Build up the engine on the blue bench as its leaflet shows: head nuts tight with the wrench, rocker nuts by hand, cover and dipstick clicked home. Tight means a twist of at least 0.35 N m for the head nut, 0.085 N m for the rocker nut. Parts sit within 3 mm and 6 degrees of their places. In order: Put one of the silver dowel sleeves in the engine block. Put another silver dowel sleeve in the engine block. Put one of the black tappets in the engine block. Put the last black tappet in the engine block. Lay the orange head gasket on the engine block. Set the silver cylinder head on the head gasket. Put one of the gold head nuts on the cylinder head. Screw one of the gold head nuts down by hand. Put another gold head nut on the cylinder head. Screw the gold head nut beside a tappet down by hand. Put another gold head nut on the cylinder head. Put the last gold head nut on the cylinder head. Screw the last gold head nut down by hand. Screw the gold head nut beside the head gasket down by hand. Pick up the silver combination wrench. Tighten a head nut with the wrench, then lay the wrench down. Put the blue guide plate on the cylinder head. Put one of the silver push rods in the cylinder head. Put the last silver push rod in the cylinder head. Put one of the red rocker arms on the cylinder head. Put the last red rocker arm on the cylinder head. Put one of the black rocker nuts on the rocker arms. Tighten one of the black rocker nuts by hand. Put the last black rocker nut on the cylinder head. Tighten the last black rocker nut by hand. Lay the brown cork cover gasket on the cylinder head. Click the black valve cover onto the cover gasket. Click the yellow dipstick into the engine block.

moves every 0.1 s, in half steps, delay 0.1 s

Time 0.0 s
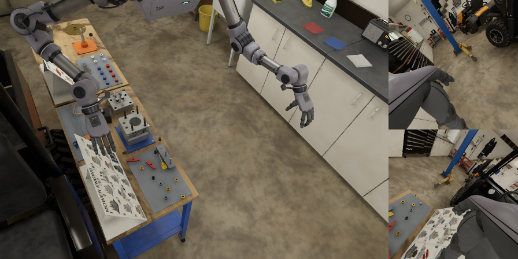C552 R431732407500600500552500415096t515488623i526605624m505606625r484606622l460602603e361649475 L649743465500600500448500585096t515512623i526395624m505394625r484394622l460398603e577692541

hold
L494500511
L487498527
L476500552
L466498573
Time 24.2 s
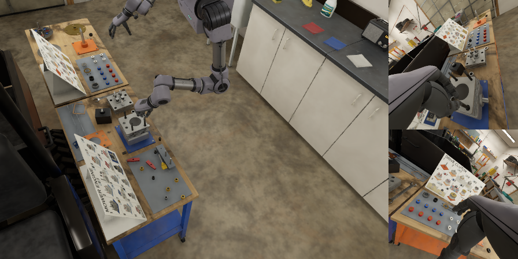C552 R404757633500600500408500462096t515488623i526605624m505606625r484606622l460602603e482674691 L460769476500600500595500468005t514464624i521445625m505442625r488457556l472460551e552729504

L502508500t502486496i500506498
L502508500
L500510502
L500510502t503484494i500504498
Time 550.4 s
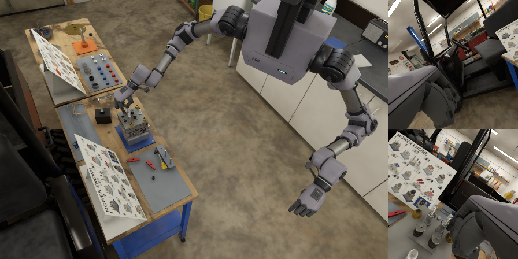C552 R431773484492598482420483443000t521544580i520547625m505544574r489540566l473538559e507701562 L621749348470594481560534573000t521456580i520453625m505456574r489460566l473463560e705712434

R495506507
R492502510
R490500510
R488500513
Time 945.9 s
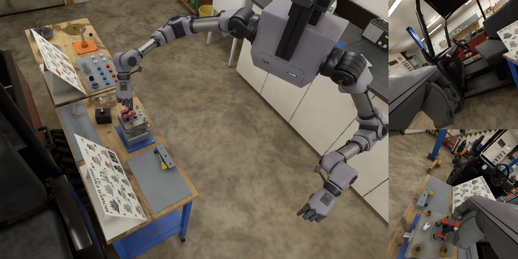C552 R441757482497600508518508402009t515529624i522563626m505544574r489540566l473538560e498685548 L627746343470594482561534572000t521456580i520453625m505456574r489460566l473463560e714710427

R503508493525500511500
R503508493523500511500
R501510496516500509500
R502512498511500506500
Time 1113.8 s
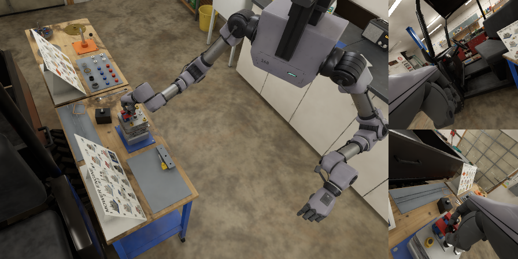C552 R441762474501600500421500561008t515529624i522562626m505543569r489541561l473538556e522724513 L627746343470594482561534572000t521456580i520453625m505456574r489460566l473463560e714710427

Ri500502500m500500504r500499504l500499503
R500500500500486500500
R500498500500466500500m500500502r500500502
R498498502500444500500
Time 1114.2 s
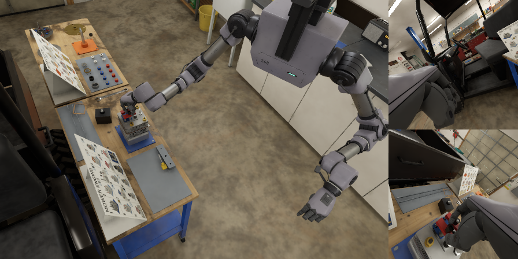C552 R441762474501600500417500556010t515528624i522564626m505543573r489540565l473538559e522724514 L627746343470594482561534572000t521456580i520453625m505456574r489460566l473463560e714710427

R498500500500428500500m500500501
R496500501500418500500
R498500500498416498500
R498498500498418498500
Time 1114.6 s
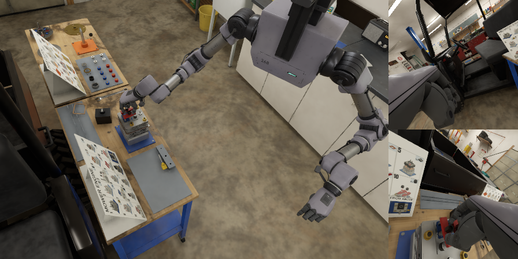C552 R441762474500600502400500508010t515528624i522565626m505543574r489540566l473538559e521721530 L627746343470594482561534572000t521456580i520453625m505456574r489460566l473463560e714710427

R498498498498416498500
R497498497498416498500
R496500499498416498500
R498500498498416498500
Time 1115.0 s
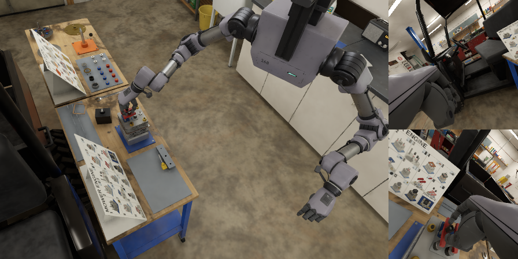C552 R441762473501600502413501450010t515528624i522565626m505543574r489540566l473538559e515707547 L627746343470594482561534572000t521456580i520453625m505456574r489460566l473463560e714710427

R498500498498418498500
R498498498498418498500
R496498499498418498500
R496496499498428500500
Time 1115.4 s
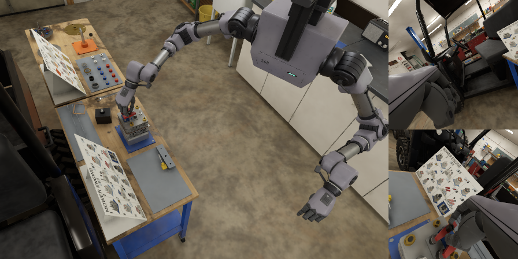C552 R440762473500600502455502410010t515528624i522565626m505543574r489540566l473538559e506695552 L627746343470594482561534572000t521456580i520453625m505456574r489460566l473463560e714710427

R499496496498448498500i500499500
R502498498498470498500t500503500i500496500
Rt500504500i500495500
hold
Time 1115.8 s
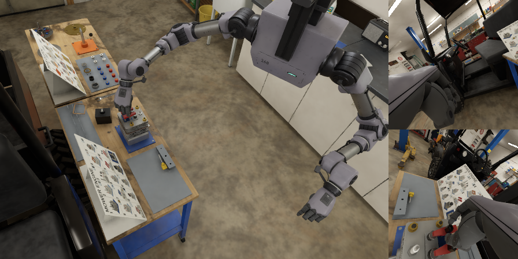C552 R440762473500600500486500401008t515530624i522562626m505543574r489540566l473538559e502693547 L627746343470594482561534572000t521456580i520453625m505456574r489460566l473463560e714710427

Rt500501500i500499500
Rt500503499i499495498m500500499
Rt500507498i499491497m500500497r500500497l500500498
Rt501509498i499490497
Rt501507498m500500497r500500497l500500497
R498500502502508500500t501507498m500500497r500500497
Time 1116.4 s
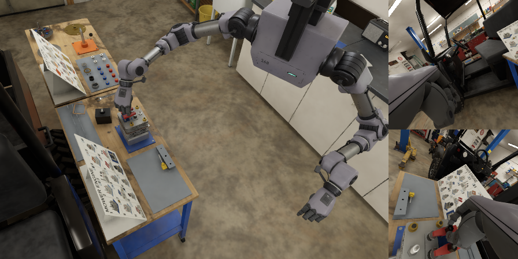C552 R440762473500600500486500401002t515534623i521558625m505543572r489540564l473538558e502693547 L627746343470594482561534572000t521456580i520453625m505456574r489460566l473463560e714710427

R498502502502522500500m500500497l500500498
R500502502500540500500m500500497r500500497l500500498
R500500502500552502500t501508498i499491497m500500497r500501497l500500498
R500500502500556502500t502508498m500500497l500501498
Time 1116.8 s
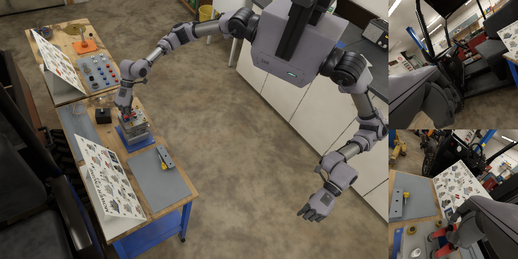C552 R440762473501600501472501404001t514534623i521558625m505543568r489540560l473538555e503693549 L627746343470594482561534572000t521456580i520453625m505456574r489460566l473463560e714710427

R500500502500556500500t502507498m500500497r500501498l500501498
R500500502498558500500i499492497m500500497r500501498l500501498
R500500502500558502500t502506498i499493497m500501498
R502500502500558502500t501505499r500501499l500501499
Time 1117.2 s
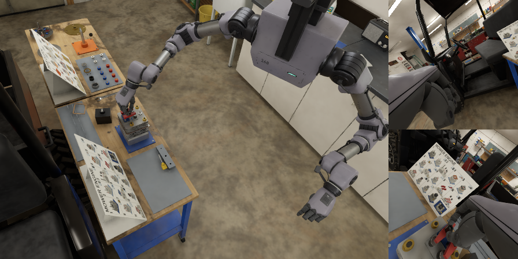C552 R440762473501600501436501423001t515534624i521558625m505543564r488541557l473539552e508696552 L627746343470594482561534572000t521456580i520453625m505456574r489460566l473463560e714710427

R502500500500560500500r500501499
R502500502500558500500t502507498i499491497m500501500l500501499
R502500502500558502500t502509498
R502500500502560502500i499490497
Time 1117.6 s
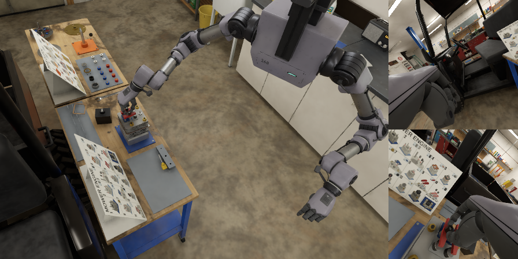C552 R440762474501600500411501455002t514534624i521558625m505544563r488543556l472540551e514706548 L627746343470594482561534572000t521456580i520453625m505456574r489460566l473463560e714710427

R502500500502558500500t502508498i499491497
R502500500500558500500t502506498i499492497m500500499
R502500502500558500500t503504499i500495498
R502500500502556500500t503502499i500496499m500499501r500500501l500500501
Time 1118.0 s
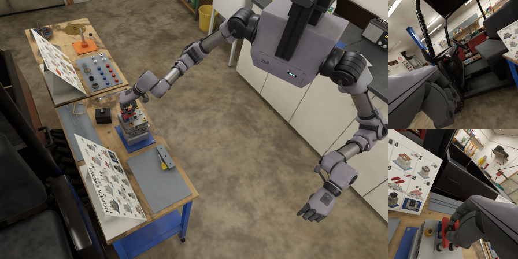C552 R441762474500600500400500497002t514534624i521558625m505545563r488543556l472540551e520717537 L627746343470594482561534572000t521456580i520453625m505456574r489460566l473463560e714710427

R502502500502558500500i500496499m500499503r500499502l500499502
R502500498502558500500t501503499m500499504r500499503l500499503
R503500497502556500500t501504499i500495498
R502500498502550500500t501506499i500494498m500500501l500500501
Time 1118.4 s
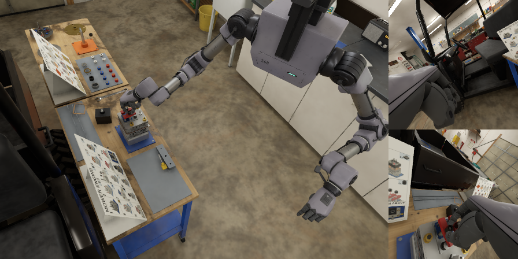C552 R441762474500600500407500536003t515533624i521558625m505544565r488542558l473539553e522723524 L627746343470594481561534572000t521456580i520453625m505456574r489460566l473463560e714710427

R502500500502536500500i499493498m500500499l500500499
R502500500500520500500t501506498i499492497r500501499l500501499
Rt501505499i499493498m500501498r500501498l500501498
R500502500500502498500t501503499i499495498r500500499l500500499
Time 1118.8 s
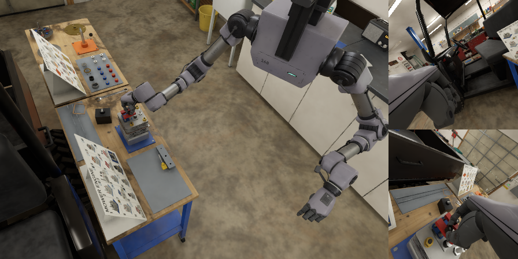C552 R442761474500600500421500561002t515534624i521558625m505544565r488542558l472539553e522724514 L627746343470594482561534572000t521456580i520453625m505456574r489460566l473463560e714710427

Rm500500501r500499500l500500501
Rt502502500i500496499r500499502l500499502
R502500500i500497499m500499502
Rt501501500i500499500m500501500r500500501l500500499
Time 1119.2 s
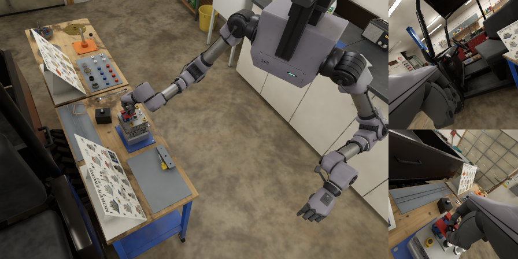C552 R441762474501600500421500561003t515533624i521558625m505544566r488542558l472539553e522724514 L627746343470594482561534572000t521456580i520453625m505456574r489460566l473463560e714710427

Rt499500500i500499500m500501498r500501499
Rt499499500i500500499
Rm500500499
Rt500498500i500501500
Rt500497500i500502500
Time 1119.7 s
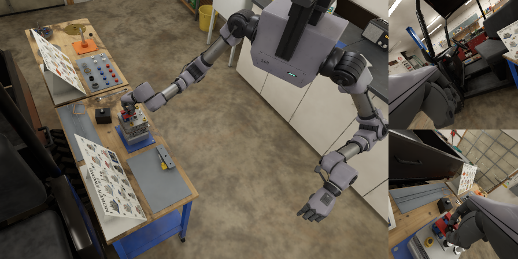C552 R442762474501600500421500561005t514532624i522560625m505545564r488542558l472539552e522724514 L627746343470594482561534572000t521456580i520453625m505456574r489460566l473463560e714710427

Rt500497500i500504500
Ri500503500
Ri500503500m500499503r500499502l500499502
Rm500499505r500498504l500499504
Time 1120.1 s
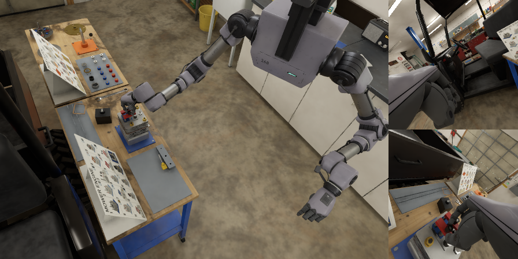C552 R442762474501600500421501561010t514529624i522563625m505545564r488542558l472539552e522724514 L627746343470594482561534572000t521456580i520453625m505456574r489460566l473463560e714710427

R498500500500486500500t501499500m500499507r500499505l500499505
R498500500500466500500m500500506r500499505l500499505
R498500502500444500500m500500504r500499504
R498500500500428500500m500500503
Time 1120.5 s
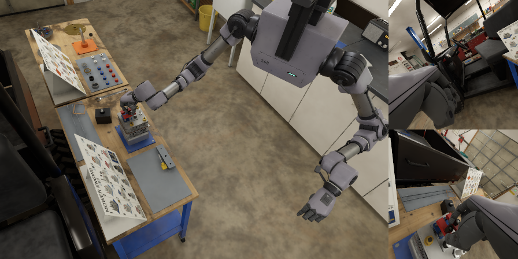C552 R441762474501600500412501548010t515528624i522564625m505544572r489541564l473538558e522724517 L627746343470594482561534572000t521456580i520453625m505456574r489460566l473463560e714710427

R496500501500420500500
R496500499498416500500
R498500498498418500500
R498498498498418498500
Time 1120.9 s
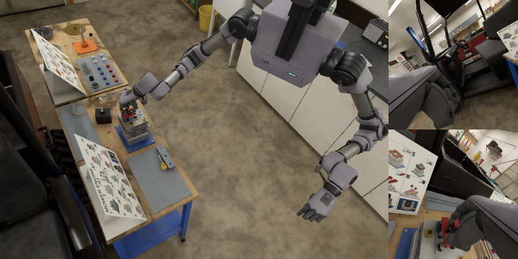C552 R441762474500600501400500493010t515528624i522564625m505544574r489540566l473538559e520718535 L627746343470594482561534572000t521456580i520453625m505456574r489460566l473463560e714710427

R498498498498418498500
R496498501498416498500
R498500498498416498500
R498498498498416498500
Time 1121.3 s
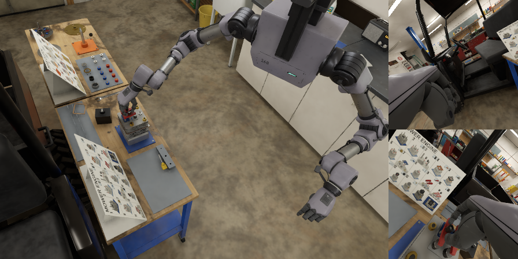C552 R441762474500600502421501439010t515528624i522564625m505544574r489540566l473538559e513704550 L627746343470594482561534572000t521456580i520453625m505456574r489460566l473463560e714710427

R496498499498416498500
R496498499498418498500
R497498497498430498500
R499498496498448498500
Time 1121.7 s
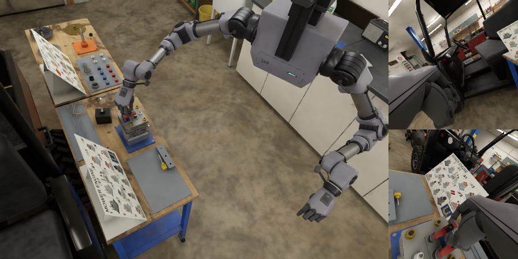C552 R440762473500600501468501405010t515528624i522564625m505544574r489540566l473538559e504693551 L627746343470594482561534572000t521456580i520453625m505456574r489460566l473463560e714710427

R500498498500468500500t500504500i500497500
R500498500500486500500t500505500i500496500
hold
hold
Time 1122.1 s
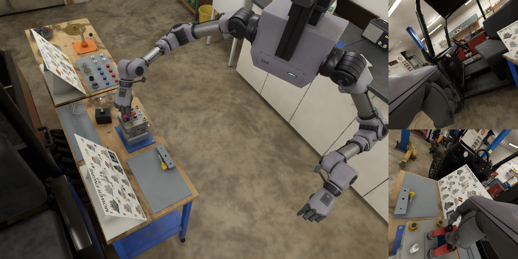C552 R440762473500600501487501401005t515532624i522561625m505544574r489540566l473538559e502693547 L627746343470594482561534572000t521456580i520453625m505456574r489460566l473463560e714710427

Rt500499500i500501500
Rt499500500i500499500
R500500500500510500500t500504499i500495499m500500499
R500500500500524500500t500509497i499491497m500500497r500500498l500500498
R500502502500540500500t501511496i499490496r500500497
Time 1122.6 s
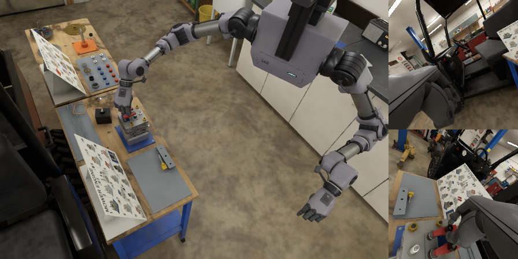C552 R440762473500600501482501402003t515534624i522560625m505544574r489540566l473538559e502693547 L627746343470594482561534572000t521456580i520453625m505456574r489460566l473463560e714710427

R500502502500550500500m500500497l500500497
R500500502500556500500t502509498i499491497m500500497r500500497
R500500502500558500500m500500497r500500497l500500498
R500500500500560502500m500500497l500500498
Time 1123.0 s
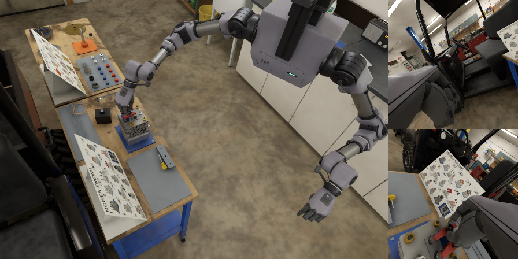C552 R440762473501600501449501414001t514535623i521559625m505544570r489540562l473538556e505694552 L627746343470594482561534572000t521456580i520453625m505456574r489460566l473463560e714710427

R500500500500558502500m500500497r500500497l500500498
R502500500498560502500
R502500502500560500500t503508497i499492497m500500497r500501497l500501498
R502500500500558500500t503508498i499493498m500500497
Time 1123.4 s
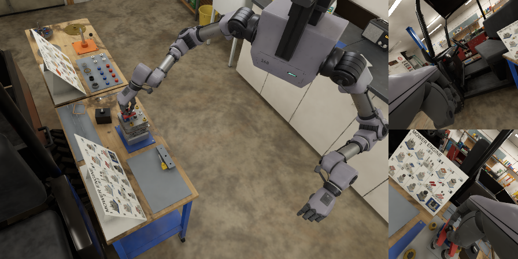C552 R440762474500600500418500442001t514535624i521558625m505544566r489540558l473538554e511701551 L627746343470594482561534572000t521456580i520453625m505456574r489460566l473463560e714710427

R502500500500558500500t503507498l500501498
R502500500500558502500t503508498m500501498r500501499
R502500500502558500500t503507498r500502499l500501499
R502500500502558500500t503506498i500494498
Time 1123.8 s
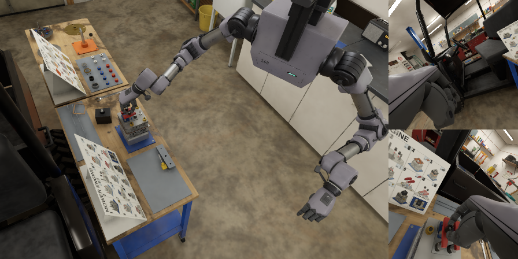C552 R441762474500600500402500480001t514535624i521558625m505544563r488541556l473539552e517711544 L627746343470594482561534572000t521456580i520453625m505456574r489460566l473463560e714710427

R502500500502558500500i500495498l500501500
R502502498502558500500t503505499i500496499m500500501r500500501
R502502498502560500500t502505499l500500501
R502500498502560500500t502507498i500494498
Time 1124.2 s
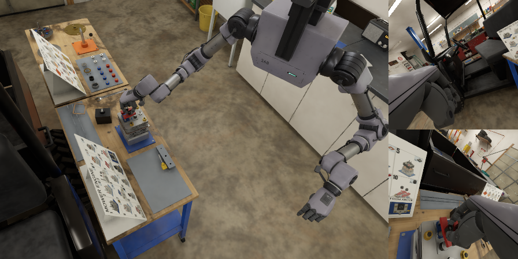C552 R441762474500600500402500522002t515534624i521559625m505545563r488543556l472540551e521720531 L627746343470594482561534572000t521456580i520453625m505456574r489460566l473463560e714710427

R503500497502558500500t502507498
R502500498500548500500t502506498i500496498
R502500498500536500500t502505499
R500500500502520500500t502506498i499495498m500500501
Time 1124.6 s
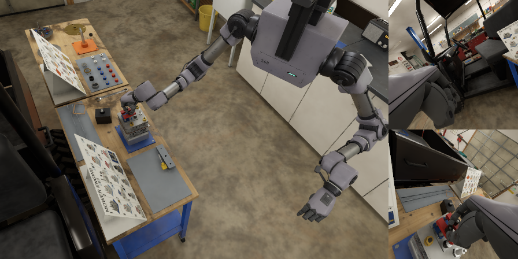C552 R442762474500600500417500556002t514534624i521559625m505545564r488542557l472539552e522724517 L627746343470594481561534572000t521456580i520453625m505456574r489460566l473463560e714710427

R500500498502508498500t502509497i499492497
Rm500500499l500501499
Rt502506499i499494498r500500499
R500500500500500500500t502505499m500500499
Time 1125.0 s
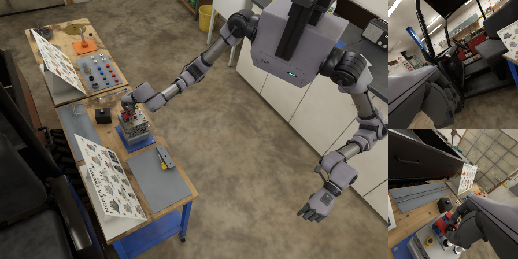C552 R442762474501600500421500561001t514535623i521559625m505545564r488542557l472540552e522724514 L627746343470594482561534572000t521456580i520453625m505456574r489460566l473463560e714710427

Rt501502499i500498499
Rt500500499i500501500m500500501r500500501l500499501
Rr500500501
Rt500499500
Ri500501500
Rt500498500i500502500
Rt500498500i500503500
Ri500501500m500500501
R500500500500486500500t501497500i500501500m500499505r500498504l500499503
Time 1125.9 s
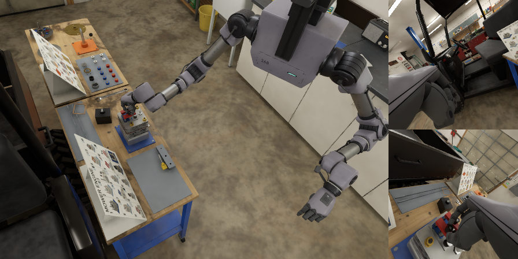C552 R442762474501600500421500561007t514532623i522563625m505545564r488542557l472539552e522724514 L627746343470594482561534572000t521456580i520453625m505456574r489460566l473463560e714710427

R498500500500466500500t501497501i500501501m500500506r500499505l500499505
R498500502500444500500i500502501m500500506r500499505l500498505
R496500501500428500500m500500505r500499505l500499504
R496500501500420500500i500501500m500499504r500499504
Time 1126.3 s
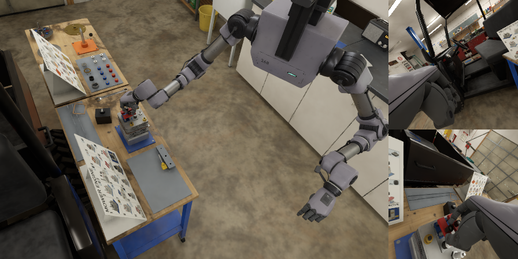C552 R441762474501600501407500537010t515529624i522564626m505544571r489541562l473538557e522723520 L627746343470594482561534572000t521456580i520453625m505456574r489460566l473463560e714710427

R496500501498416500500
R498498498498416498500l500500501
R498498498498416498500r500500501
R498498498498416498500
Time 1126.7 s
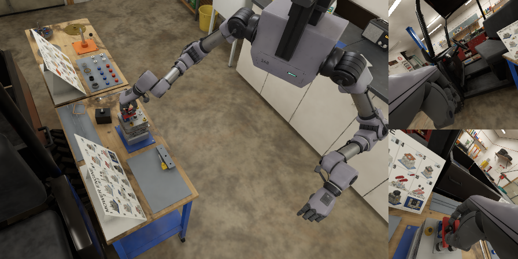C552 R441762474500600502402501478010t515528624i522565626m505543574r489540565l473538559e519715539 L627746343470594482561534572000t521456580i520453625m505456574r489460566l473463560e714710427

R498500500498416498500
R498500498498418498500
R496498499498418498500
R496498499498418498500
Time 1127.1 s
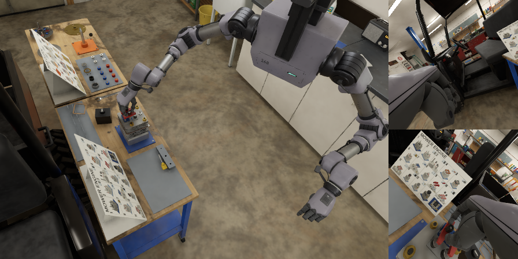C552 R440762473500600502431502427010t515528624i522565626m505543574r489540566l473538559e510700551 L627746343470594482561534572000t521456580i520453625m505456574r489460566l473463560e714710427

R496498499498418498500
R497498497498430498500
R499496496498448498500t500501500i500499500
R502498498500468498500t500504500i499495500
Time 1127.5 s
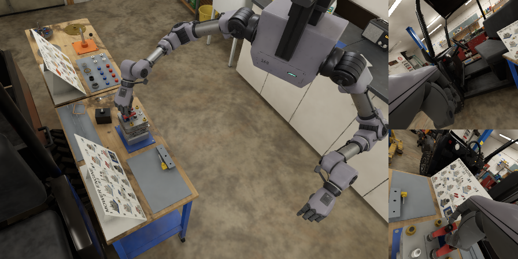C552 R440762473500600501477501403010t515528624i522565626m505543574r489540566l473538559e503693549 L627746343470594482561534572000t521456580i520453625m505456574r489460566l473463560e714710427

R502500500500486500500t500505500
Rt501505499i500495499r500500499
Rt501500500i500499500r500499500
R498500500500512498500t500499500i500498500r500500501
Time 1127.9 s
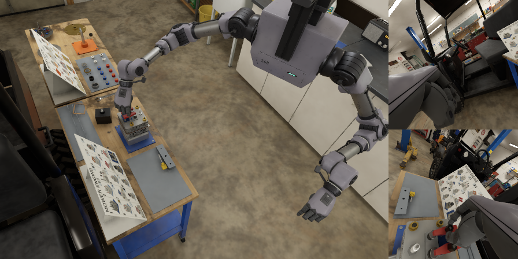C552 R440762473500600501487501401003t515533624i522560626m505543574r489540566l473538559e502693547 L627746343470594482561534572000t521456580i520453625m505456574r489460566l473463560e714710427

R500500502500524500500t500504499i499494498m500500499r500500499l500500499
R500500502500540500500t500507498i499492497m500500497r500500497l500500497
R500500502500550500500t500505499i499494498
R500500502500556500500t501504499m500500497r500500497
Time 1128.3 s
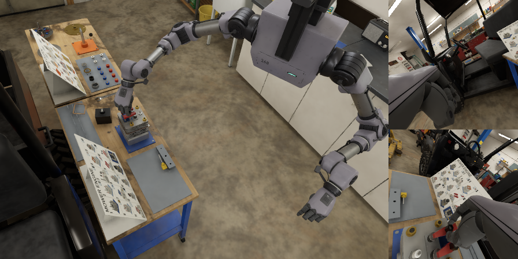C552 R440762473501600501467501406002t514534624i522559625m505543572r489540564l473538558e503693549 L627746343470594482561534572000t521456580i520453625m505456574r489460566l473463560e714710427

R500500502500558502500t502506499i500493498m500500497r500500497l500500498
R502500502500560502500i499491497m500500497r500500497l500500498
R502500502500560502500t502507498m500500497r500500497l500500498
R502500502500560500500m500500497r500501497l500500498
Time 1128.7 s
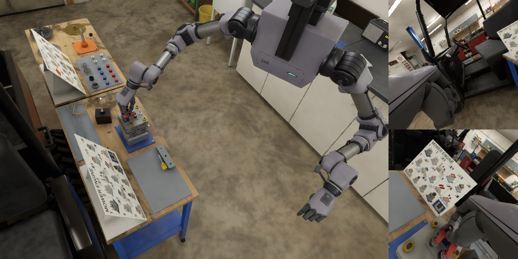C552 R440762473500600501432501426002t515534624i521559625m505543568r489540561l473538555e508697552 L627746343470594482561534572000t521456580i520453625m505456574r489460566l473463560e714710427

R502500500500558500500t501505499i499493498m500500497l500501498
R502500500500558500500t501504499i499494498m500501498r500501499
R502500500500558502500t502503499i500495498r500501500l500501499
R502500500500560502500t502503499i500496499m500500501l500501500
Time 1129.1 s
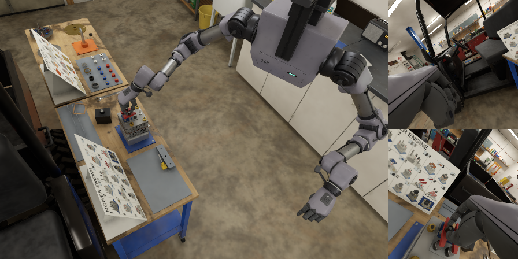C552 R441762474501600500408501460002t514534624i521559626m505544565r488541558l473538553e514706548 L627746343470594482561534572000t521456580i520453625m505456574r489460566l473463560e714710427

R502502500500558500500t502502499i500497499m500500502r500500502l500500501
R502500500502558500500t502504499i500495499m500500502l500500502
R502500500502558500500t502505499i500494498r500500501l500500501
R504500499502560500500t502507499i500493498
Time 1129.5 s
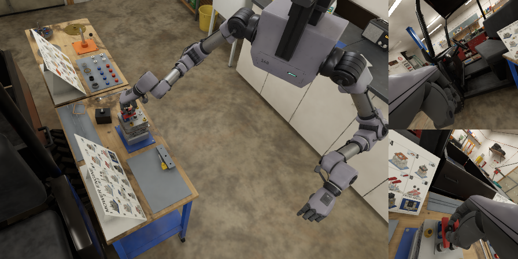C552 R441762474500600500400500500003t515533624i521559626m505544567r488541560l473539554e520716538 L627746343470594482561534572000t521456580i520453625m505456574r489460566l473463560e714710427

R502500500502560500500m500500499r500501498l500500499
R502500498502558500500t501505499i499495498
R502500498502558500500t501503499i500496499r500500499
R502502498500548500500t501503499i500498499m500500501r500499501l500500501
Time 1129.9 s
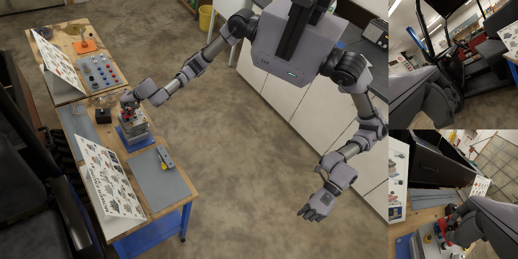C552 R441762474500600500409500541002t515533624i521558625m505544566r488542558l473539553e522723523 L627746343470594481561534572000t521456580i520453625m505456574r489460566l473463560e714710427

R502502498500536498500t502502499m500500502r500499503
R502500500502522498500i500499500m500500503l500500502
Ri500498500m500499503r500500503l500499502
Rt501504499i500496499m500500501r500500501
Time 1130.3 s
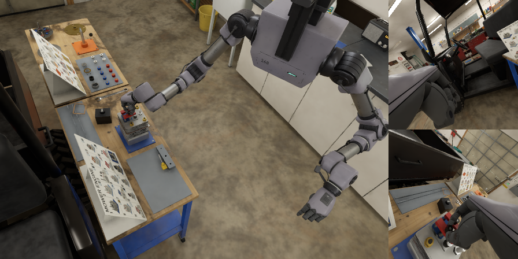C552 R442762474500600500421500561003t515533624i522559626m505544569r489541561l473539555e522724514 L627746343470594482561534572000t521456580i520453625m505456574r489460566l473463560e714710427

Ri500495498
Rm500500499r500500499l500500499
Rt501502500i500498500
Rt501500500i500501501m500500501r500500501l500501500
Rt500499500m500500501r500500501l500500501
Rt500499500i500501500
Rt500498500i500501500
Rt500498500i500503500
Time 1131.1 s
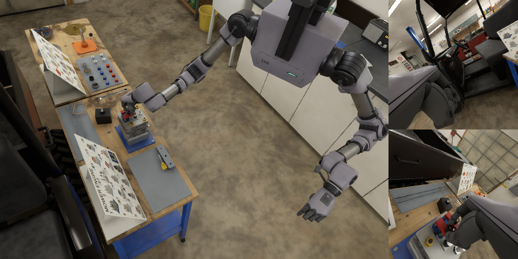C552 R442762474501600501421500561005t515532624i522561626m505544570r489541562l473538556e522724513 L627746343470594482561534572000t521456580i520453625m505456574r489460566l473463560e714710427

Rt500496500i500504500
Rt500497500i500504499m500500502r500500501l500500501
Rm500500503r500499503l500500502
Rm500500503l500500502
Rm500500502l500500502
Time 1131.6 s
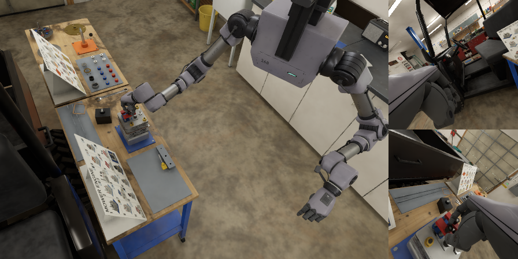C552 R442762474501600501421500561010t515528624i522565626m505544571r489541563l473538557e522724513 L627746343470594482561534572000t521456580i520453625m505456574r489460566l473463560e714710427

Rm500500502r500500501
R500500500500486500500r500500501
R498500500500466500500
R498502500500444500500
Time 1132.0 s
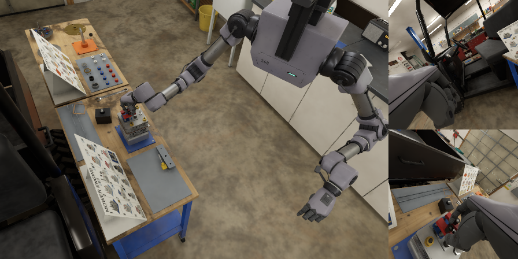C552 R442762474501600501417500556011t515528624i522565625m505544574r489540565l473538559e522724514 L627746343470594482561534572000t521456580i520453625m505456574r489460566l473463560e714710427

R496500501498428500500
R498500500498420500500
R498498500498416500500
R498500500498416498500
